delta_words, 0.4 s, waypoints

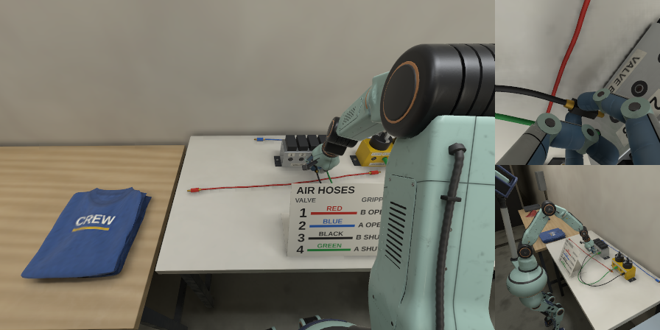R 267 610 535, 0 96 29, -2 -29 96, 19, tips 0 28 102, 12 2 142, -12 2 142. Base. Camera 670, 0 74 67, 100 0 0

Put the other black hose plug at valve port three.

R left 1 down 1 away 2 tipaway 0 close 15t500500500i483498491m517498491 B500500500
